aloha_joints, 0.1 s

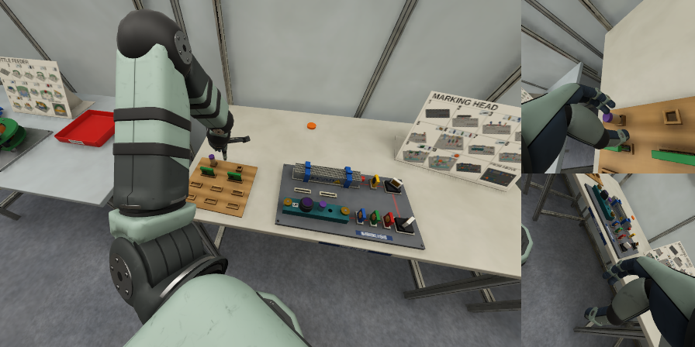R joints 149 36 -66 97 -69 -42 -80, 322 -484 183, 0 0 -100, 57 82 0, 51, tips 12 8 104, 20 71 105, 5 71 105, -8 34 56. L joints 144 27 -20 115 26 11 27, 416 502 119, 0 0 -100, -44 -90 1, 38, tips 13 -14 105, 20 -65 105, 5 -65 106, -8 -34 56. Torso joints 778. Base. Head 40 52. Camera 111 48 654, 47 40 -78, 64 -76 0
[2.514, 0.469, -0.346, 2.007, 0.452, 0.194, 0.473, 0.47, 0.013, -0.014, 0.105, 0.020, -0.065, 0.105, 0.005, -0.065, 0.106, -0.008, -0.034, 0.056, 2.595, 0.628, -1.156, 1.686, -1.202, -0.730, -1.401, 0.63, 0.012, 0.008, 0.104, 0.020, 0.071, 0.105, 0.005, 0.071, 0.105, -0.008, 0.034, 0.056, 0.778, 0.000, 0.000, 0.000, 0.700, 0.901]

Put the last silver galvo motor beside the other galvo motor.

[2.496, 0.522, -0.398, 1.915, 0.461, 0.145, 0.491, 0.47, 0.013, -0.014, 0.105, 0.020, -0.065, 0.105, 0.005, -0.065, 0.106, -0.008, -0.034, 0.055, 2.594, 0.627, -1.156, 1.687, -1.202, -0.729, -1.401, 0.63, 0.012, 0.007, 0.105, 0.020, 0.071, 0.105, 0.005, 0.071, 0.105, -0.008, 0.034, 0.056, 0.778, 0.000, 0.000, 0.000, 0.700, 0.901]
